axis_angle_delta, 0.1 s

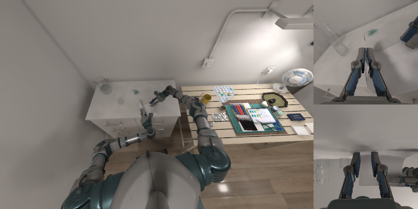R 587 -109 860, -8 81 -58, -100 -10 0, 22. L 504 -11 927, 99 11 -11, 4 -85 -52, 2. Base. Head -15 58. Camera 64 -19 1699, 51 -14 -85, -26 -97 0

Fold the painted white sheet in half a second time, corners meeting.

right position: 1.0 0.1 -0.1; rotation: -0.69 -0.69 -0.23 0.2; gripper: 2.2
left position: 1.0 -1.4 0.1; rotation: 0.98 0.16 -0.11 8.9; gripper: 0.0
head: 0.2 0.1
